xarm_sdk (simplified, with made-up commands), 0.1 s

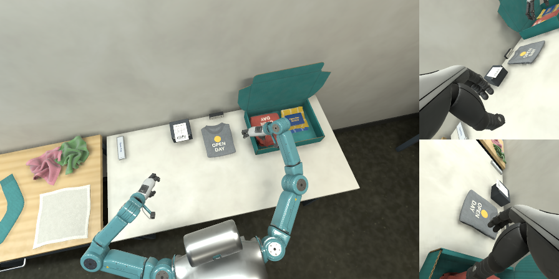R 700 -318 148, 15 -8 -99, 39 92 -1, 86, tips 15 -4 124, 21 97 125, 4 97 125. L 531 230 203, 23 -11 -97, -87 42 -26, 44, tips 15 -18 125, 21 -77 125, 4 -76 126. Base. Camera 180 -26 1344, 43 -4 -90, -20 -98 -5
right.set_servo_cartesian([700.1, -318.1, 147.7, -179.4, 9.9, 157.3])
right.set_gripper_position(765)
right.move_thumb(15.1, -4.2, 124.3)
right.move_index(21.0, 97.4, 125.4)
right.move_middle(3.7, 97.0, 125.2)
left.set_servo_cartesian([530.8, 229.8, 202.6, -164.9, -0.1, -115.9])
left.set_gripper_position(387)
left.move_thumb(15.0, -17.6, 124.6)
left.move_index(21.1, -76.7, 125.5)
left.move_middle(3.9, -75.9, 125.7)
base.move(0.0, 0.0, 0.0)

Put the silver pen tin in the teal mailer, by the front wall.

right.set_servo_cartesian([700.1, -319.0, 147.5, -179.5, 9.8, 157.3])
right.set_gripper_position(766)
right.move_thumb(15.2, -4.1, 124.3)
right.move_index(21.0, 97.6, 125.4)
right.move_middle(3.7, 97.2, 125.2)
left.set_servo_cartesian([530.4, 228.8, 202.9, -164.9, 0.0, -115.9])
left.set_gripper_position(388)
left.move_thumb(15.2, -17.1, 124.4)
left.move_index(21.3, -76.9, 125.7)
left.move_middle(3.9, -75.8, 125.6)
base.move(-0.9, 34.1, 0.0)
